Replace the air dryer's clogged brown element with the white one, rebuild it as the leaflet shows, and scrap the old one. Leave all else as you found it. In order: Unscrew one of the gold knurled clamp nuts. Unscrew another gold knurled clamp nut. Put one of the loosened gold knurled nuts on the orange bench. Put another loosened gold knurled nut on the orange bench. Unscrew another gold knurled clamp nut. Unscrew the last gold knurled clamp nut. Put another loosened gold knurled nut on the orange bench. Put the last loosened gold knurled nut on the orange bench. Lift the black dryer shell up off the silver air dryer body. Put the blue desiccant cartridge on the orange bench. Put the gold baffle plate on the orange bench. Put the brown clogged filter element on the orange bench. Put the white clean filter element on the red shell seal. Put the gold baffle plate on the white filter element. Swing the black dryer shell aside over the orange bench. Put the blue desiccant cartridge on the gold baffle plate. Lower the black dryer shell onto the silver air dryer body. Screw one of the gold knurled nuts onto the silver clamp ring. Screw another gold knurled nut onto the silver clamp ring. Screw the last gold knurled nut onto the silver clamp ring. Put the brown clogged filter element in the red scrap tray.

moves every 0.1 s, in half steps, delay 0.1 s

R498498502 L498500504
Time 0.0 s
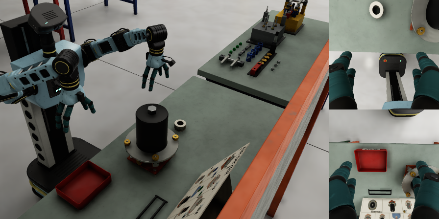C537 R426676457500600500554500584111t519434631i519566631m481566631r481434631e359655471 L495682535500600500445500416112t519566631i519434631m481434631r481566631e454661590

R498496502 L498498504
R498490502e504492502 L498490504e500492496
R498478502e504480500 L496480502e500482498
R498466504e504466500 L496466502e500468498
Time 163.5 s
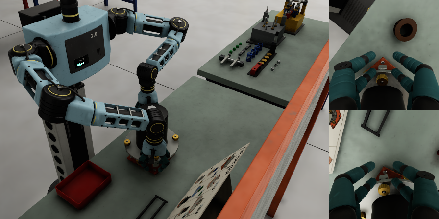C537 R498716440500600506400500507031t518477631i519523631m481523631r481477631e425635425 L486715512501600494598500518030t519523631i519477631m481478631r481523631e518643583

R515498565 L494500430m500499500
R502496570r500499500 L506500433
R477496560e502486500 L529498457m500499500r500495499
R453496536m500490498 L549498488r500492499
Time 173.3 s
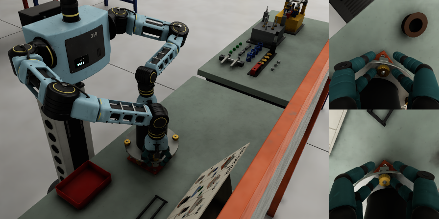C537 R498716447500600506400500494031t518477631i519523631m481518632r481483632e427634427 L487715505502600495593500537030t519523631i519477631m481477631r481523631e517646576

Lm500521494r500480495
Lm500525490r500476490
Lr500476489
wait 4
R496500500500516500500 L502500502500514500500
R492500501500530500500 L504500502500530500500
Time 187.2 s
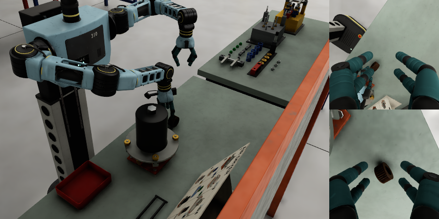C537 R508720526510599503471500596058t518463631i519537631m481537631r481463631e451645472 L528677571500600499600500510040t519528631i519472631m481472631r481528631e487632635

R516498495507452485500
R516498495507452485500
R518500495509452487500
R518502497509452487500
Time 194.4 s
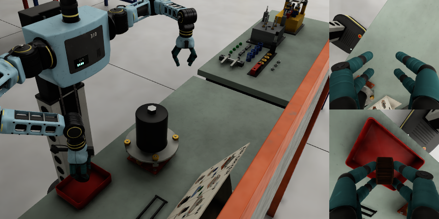C537 R431721433500600500496500600024t518481631i519522631m481520631r481480631e362635414 L527677570500600499600500510040t519528631i519472631m481472631r481528631e487632635

R498550502
R498538502
R498524502
hold
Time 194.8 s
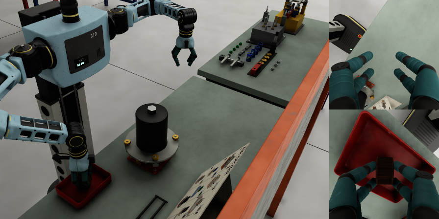C537 R431730433500600500496500600024t518481631i519522631m481520631r481480631e367637413 L527677570500600499600500510040t519528631i519472631m481472631r481528631e487632635

hold
R498502502500500500500
hold
hold
R498500500
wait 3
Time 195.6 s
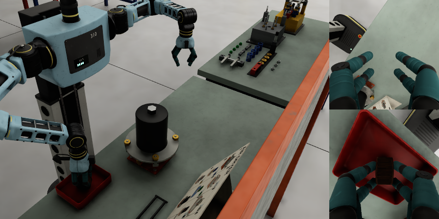C537 R431731433500600500496500600025t518481631i519522631m481521631r481479631e367637413 L527677570500600499600500510040t519528631i519472631m481472631r481528631e487632635

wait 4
Rt500512496i500480493m500481493
Rt500506498i500490497m500491497r500509497
Rt500499500i500501500m500501500r500499500
Rt500498500i500502500m500502500r500497500
Rt500496500i500504500m500504500r500496500
Rt500488500i500511500m500511500r500489500
Rt500481500i500518500m500517500r500484500
Rt500486500i500513500m500513500r500487500
Ri500507500
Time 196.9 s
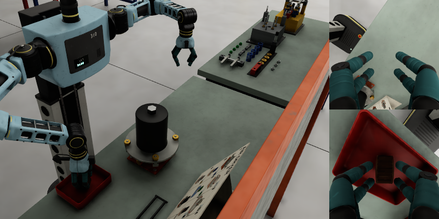C537 R431731433500600500496500600046t518469631i519531631m481530631r481470631e367637413 L527677570500600499600500510040t519528631i519472631m481472631r481528631e487632635

hold
hold
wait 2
R498480502
R498452504
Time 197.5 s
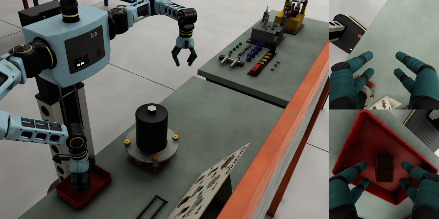C537 R431731433500600500496500600060t518462631i519538631m481538631r481462631e367637413 L527677570500600499600500510040t519528631i519472631m481472631r481528631e487632635

R497418508
R493392511
R485378515
R478372520
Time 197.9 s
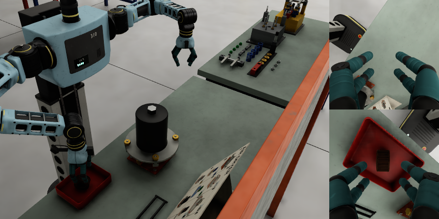C537 R430718434501600500496500600060t518462631i519538631m481538631r481462631e362635414 L527677570500600499600500510040t519528631i519472631m481472631r481528631e487632635

R472378524
R472392524
R476420520
R485454513
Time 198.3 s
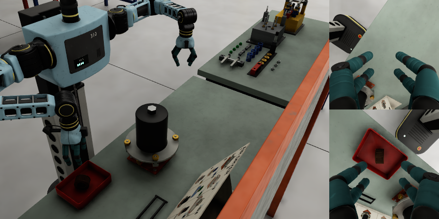C537 R427699438501600500496500600060t518462631i519538631m481538631r481462631e353634418 L527677570500600499600500510040t519528631i519472631m481472631r481528631e487632635

hold
hold
hold
hold
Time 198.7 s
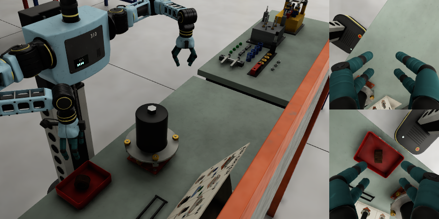C537 R426696439500600500496500600060t518462631i519538631m481538631r481462631e352633419 L528677570500600500600500510040t519528631i519472631m481472631r481528631e487632635

hold
hold
hold
hold
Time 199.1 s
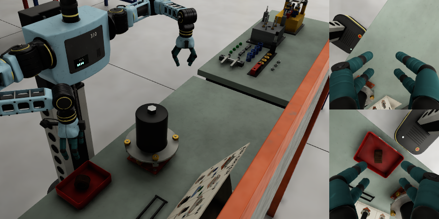C537 R425695439500600500496500600060t518462631i519538631m481538631r481462631e352633419 L527677570500600499600500510040t519528631i519472631m481472631r481528631e487632635

R498500502
hold
hold
hold
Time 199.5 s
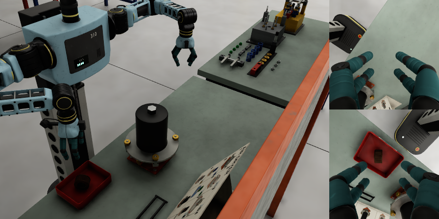C537 R426696439500600500496500600060t518462631i519538631m481538631r481462631e352633419 L527677570500600499600500510040t519528631i519472631m481472631r481528631e487632635

done
